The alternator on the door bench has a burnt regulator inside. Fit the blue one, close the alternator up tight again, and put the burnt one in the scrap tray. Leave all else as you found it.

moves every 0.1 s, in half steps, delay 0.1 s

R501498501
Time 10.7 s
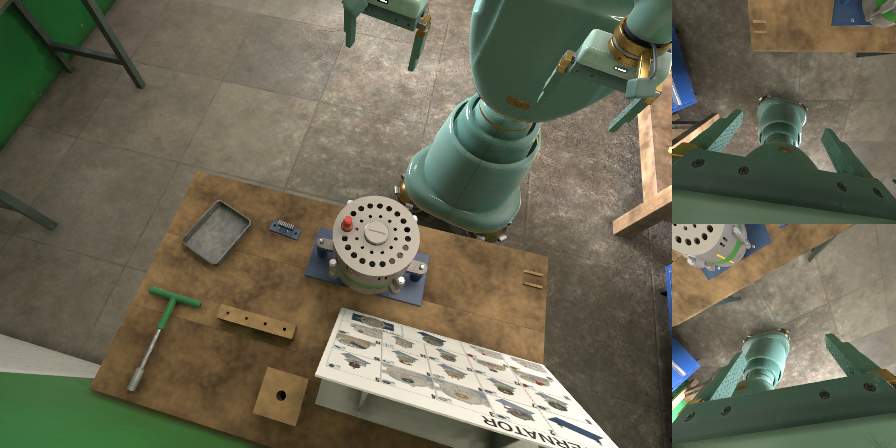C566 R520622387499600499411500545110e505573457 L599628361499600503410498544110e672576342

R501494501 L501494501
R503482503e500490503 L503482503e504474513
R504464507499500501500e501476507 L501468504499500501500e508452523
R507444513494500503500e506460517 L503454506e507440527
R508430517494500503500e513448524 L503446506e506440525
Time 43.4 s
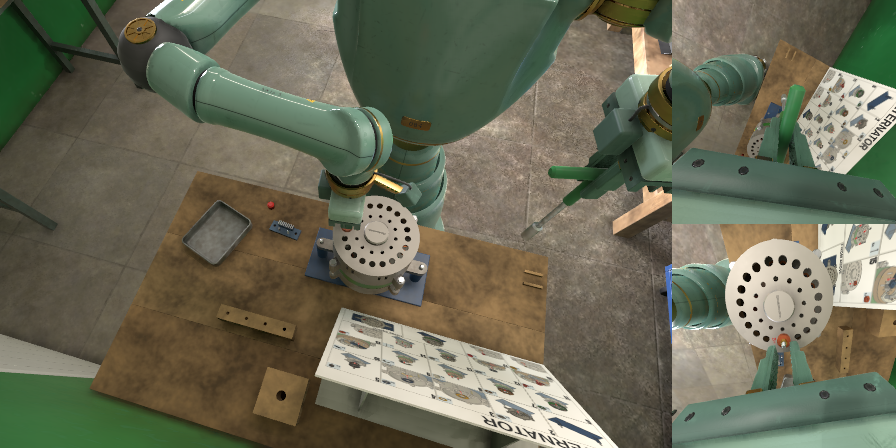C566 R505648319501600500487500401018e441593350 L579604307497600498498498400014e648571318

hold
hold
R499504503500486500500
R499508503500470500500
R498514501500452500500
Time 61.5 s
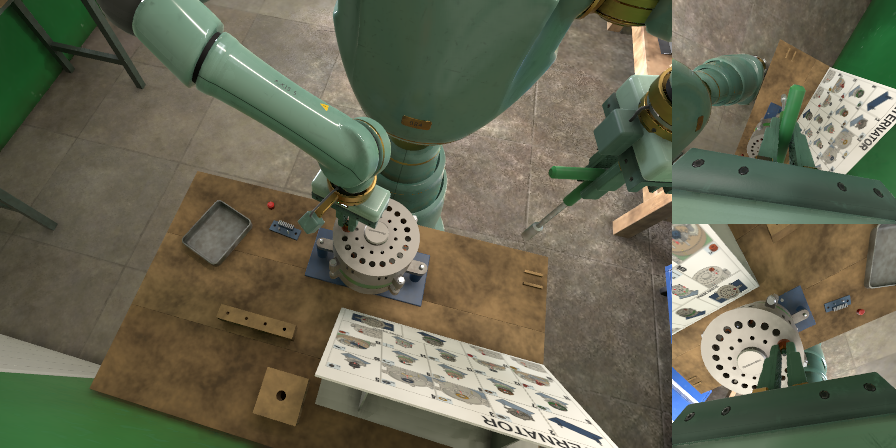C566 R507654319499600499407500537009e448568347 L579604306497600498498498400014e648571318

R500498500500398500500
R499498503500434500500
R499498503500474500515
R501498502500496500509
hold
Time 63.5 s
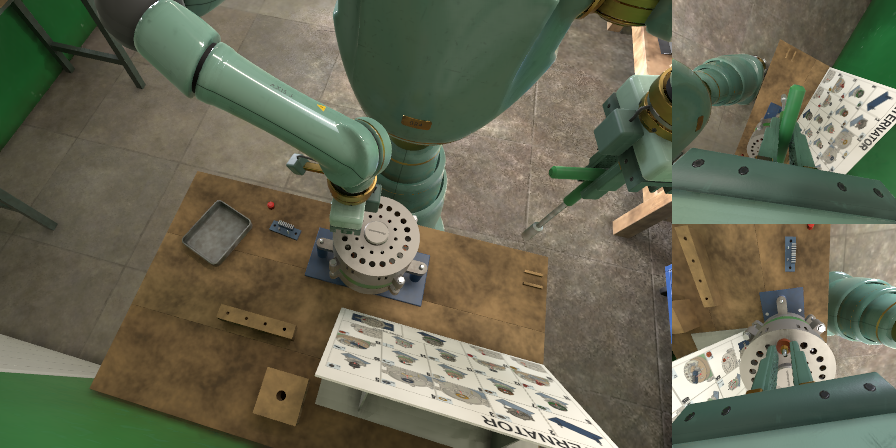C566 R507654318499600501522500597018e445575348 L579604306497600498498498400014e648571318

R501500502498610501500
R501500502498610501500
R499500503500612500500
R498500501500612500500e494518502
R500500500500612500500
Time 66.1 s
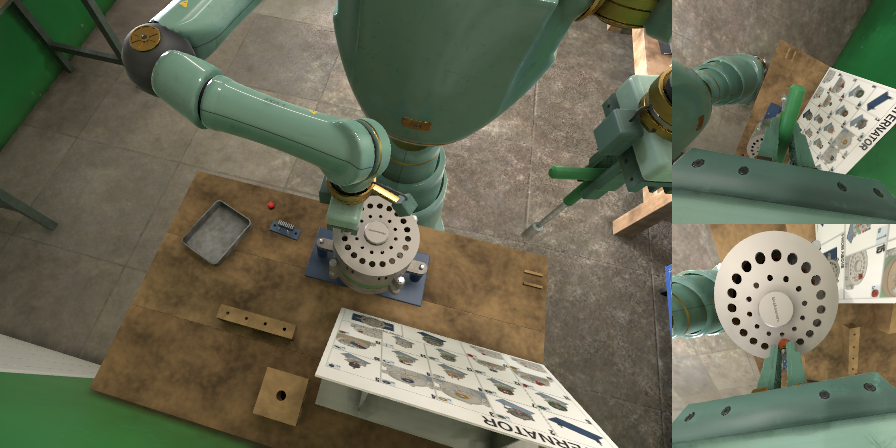C566 R505654319501600500480500402009e441595350 L579604306497600498498498400014e648571318

R501498502500456500500
R501498502500414500500
R501498502500392500500
R501498502500390500500
R499498503500390500500
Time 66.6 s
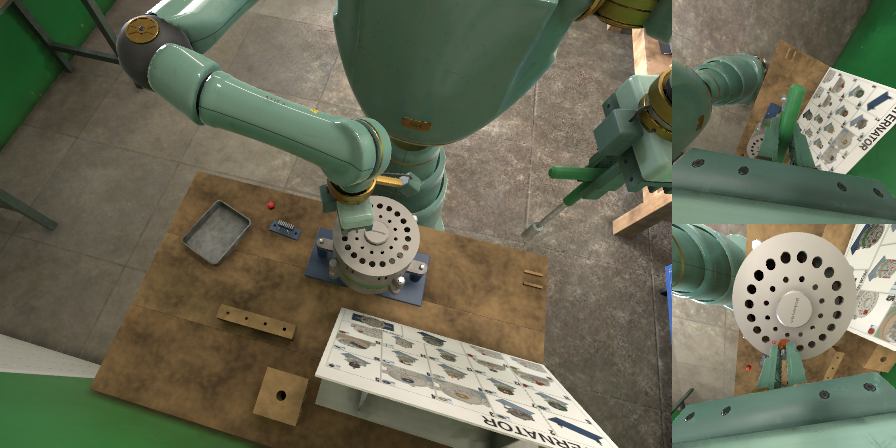C566 R505654318501600500531500405009e441591349 L579604306497600498498498400014e648571318

R499498503500390500500
R498498501500390500500
R500498500500388500500
R500498500500390500500
R501498502500390500500
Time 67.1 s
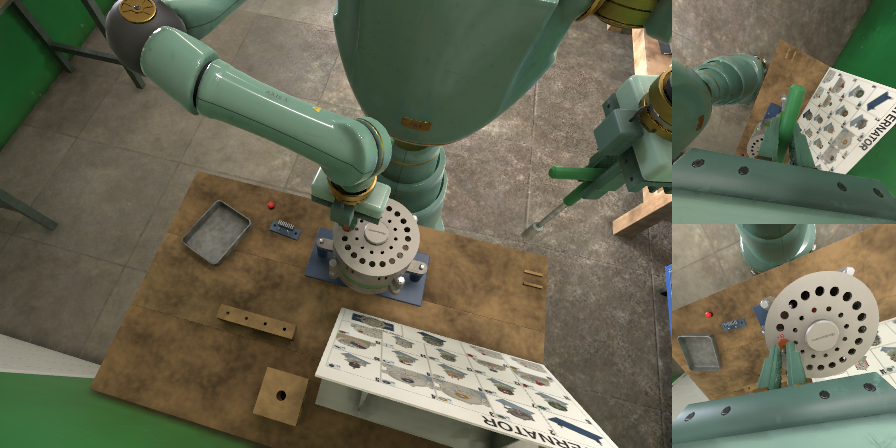C566 R505653318500600501597500475009e442584348 L579604306497600498498498400014e648571318

R501500502500390500500
R501498502500388500500
R500498500502388499500
R500500500502388499500
R498500501500388500500
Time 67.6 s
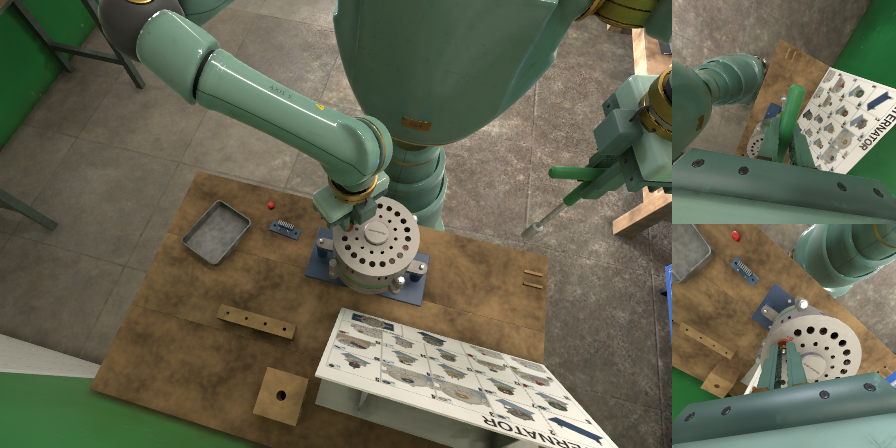C566 R506653318499600501573500568009e444578348 L579604306497600498498498400014e648571318

R499500503500390500500
R501500502500388500500
R500498500502388499500
R498498501500388500500
R500498500500390500500
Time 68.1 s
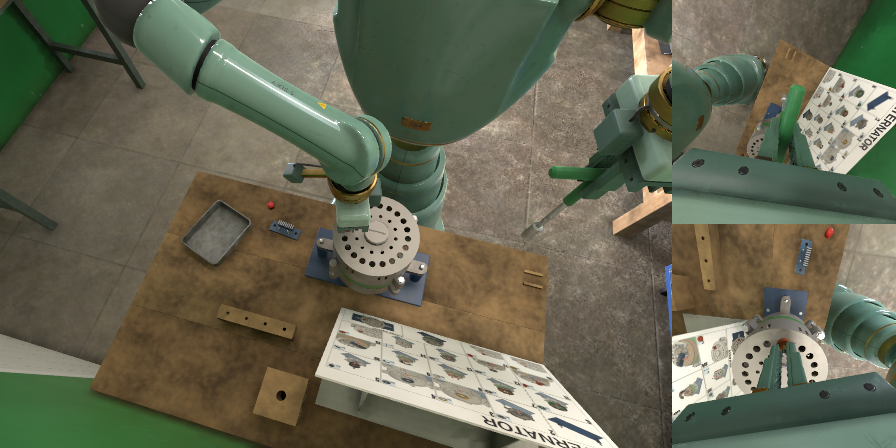C566 R507653318499600500481500598009e445572347 L579604306497600498498498400014e648571318

R501498502500388500500
R501498502501390502500
R498500501500390500500
R498498501500388500500
R498498501501388502500
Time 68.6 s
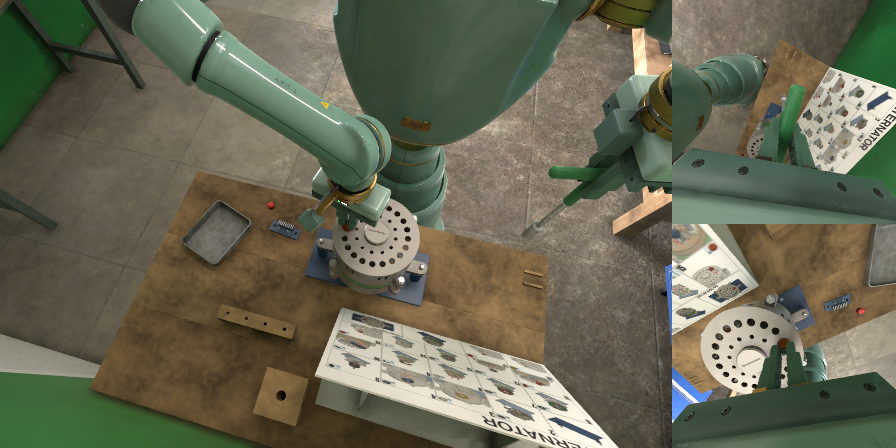C566 R507653319500600499407500537009e447568347 L579604306497600498498498400014e648571318

R501500502501396502500
R501500502500434500500
R499500503500474500514
R498500501500496500509
R500498500500508500500
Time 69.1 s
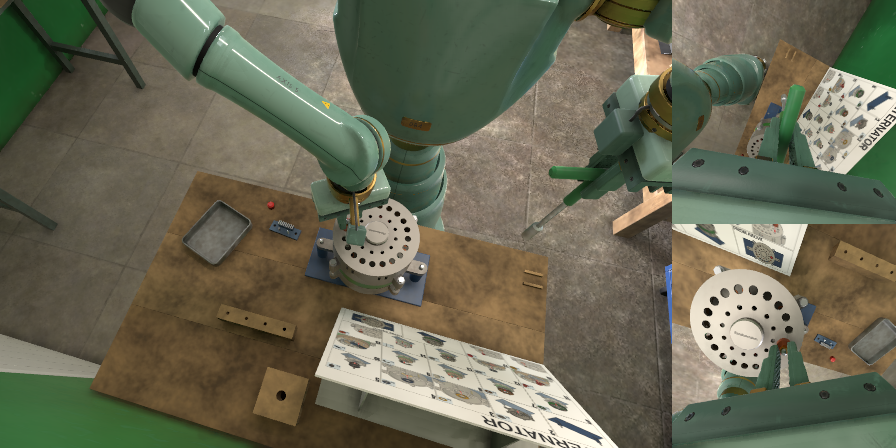C566 R506653320500600499405500468023e449566347 L579604306497600498498498400014e648571318

R501498502500546500500
R501500502500586500500
R501500502500608500500
R500498500500610500500
R500500500500610500500e496510500
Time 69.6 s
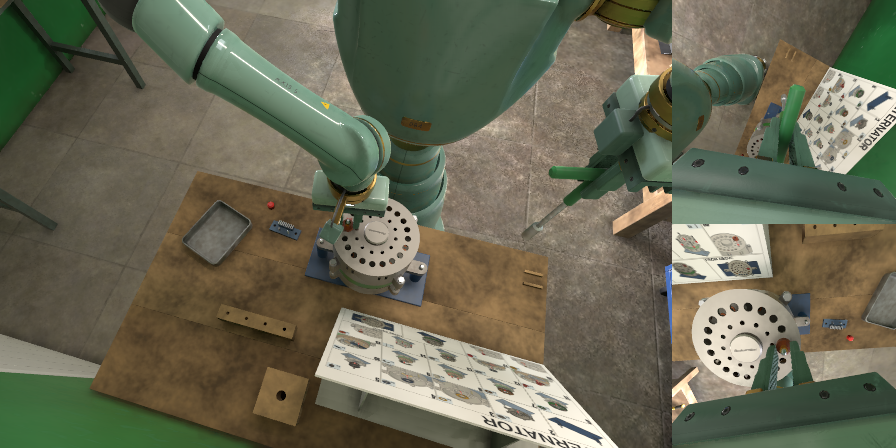C566 R506653319500600499402500519018e448567347 L579604306497600498498498400014e648571318

R498500501500612500500
R500498500498612501500
R501500502500612500500
R501500502500610500500
R500500500500610500500
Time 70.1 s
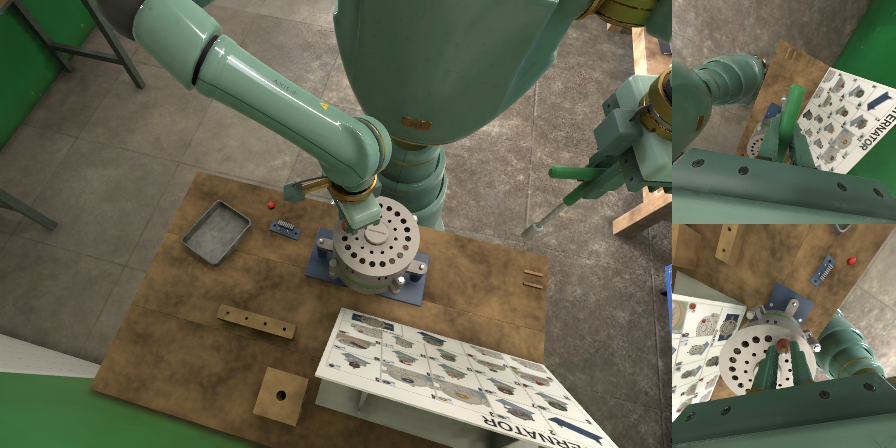C566 R507653319499600500463499593018e446571347 L579604306497600498498498400014e648571318

R500500500498612501500
R500498500498612501500
R501498502498612501500
R501500502499610498500
R499500503499610498500
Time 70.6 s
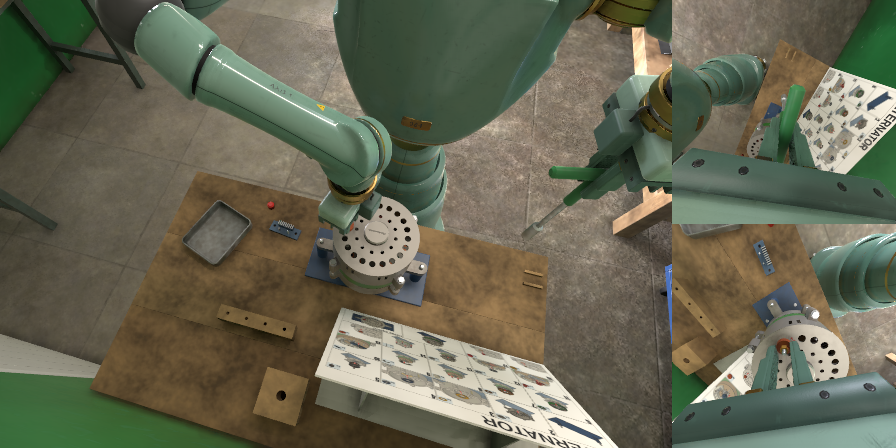C566 R507653318499600501559500581018e444576348 L579604306497600498498498400014e648571318

R498500501500612500500
R500500500500612500500
R500500500500612500500
R501500502500612500500
R501500502500610500500
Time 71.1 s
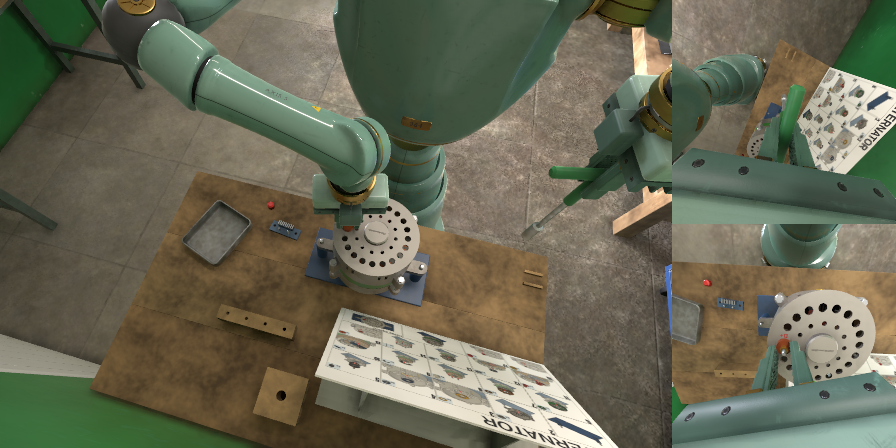C566 R506653318500600501600500493018e442583349 L579604306497600498498498400014e648571318

R501498502500610500500
R500498500500610500500
R500500500501612502500
R500500500501610502500
R501500502500598500500
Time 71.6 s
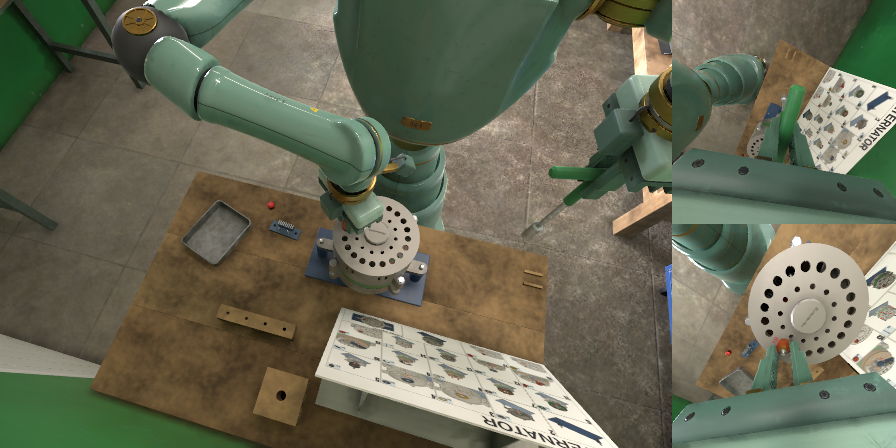C566 R505653318501600500548500412018e441590349 L579604306497600498498498400014e648571318

R499500503498582501500e498514504
R498498501500562500500
R500498500500542500500
R500500500500522500500
hold
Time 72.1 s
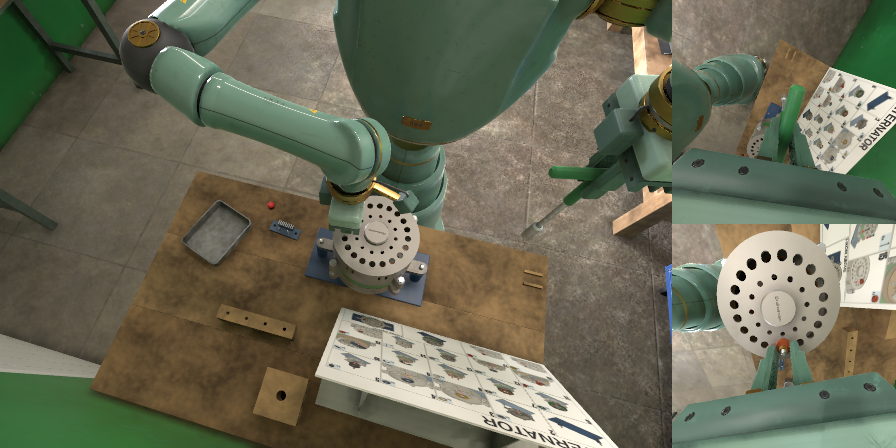C566 R505653319501600500483500401018e441594350 L579604306497600498498498400014e648571318

hold
R499498503
R500498504500498500482
hold
hold
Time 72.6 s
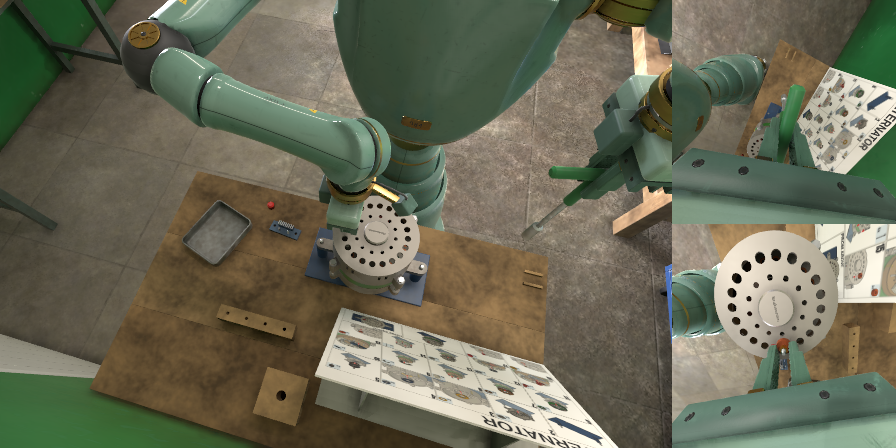C566 R505653319501600500480500402009e441594350 L579604306497600498498498400014e648571318

hold
R501500502500492500500
R500500500500456500500
R500500500500416500500
R500500500500396500500
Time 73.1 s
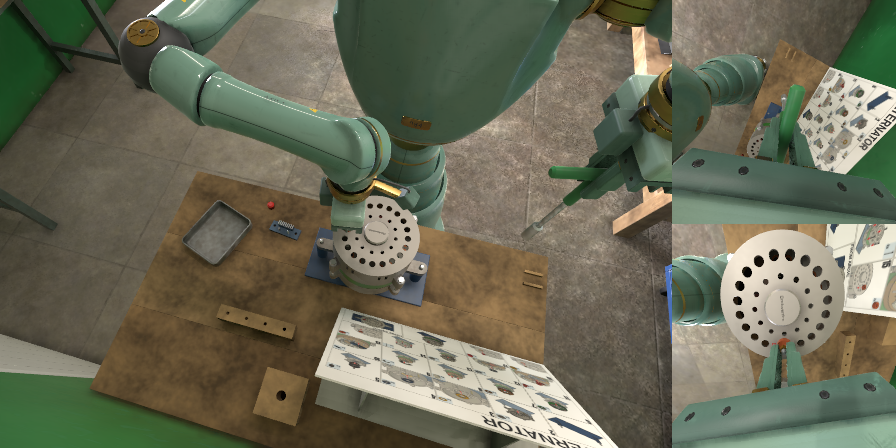C566 R505653319501600500501500400009e441593350 L579604306497600498498498400014e648571318

R499500503500392500500
R499498503500390500500
R498498501500390500500
R499500503500390500500
R499500503500392500500
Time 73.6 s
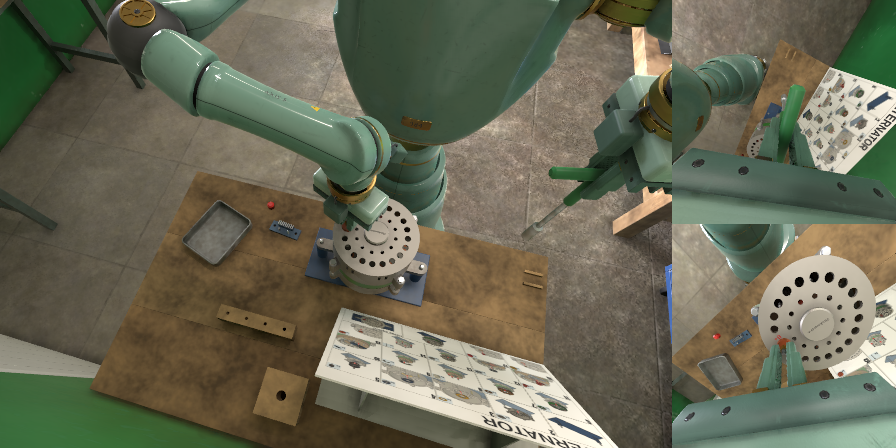C566 R505653318501600501584500446009e442586349 L579604306497600498498498400014e648571318

R499500503500390500500
R499500503500390500500
R499500503500390500500
R501498502501390502500
R501500502501390502500
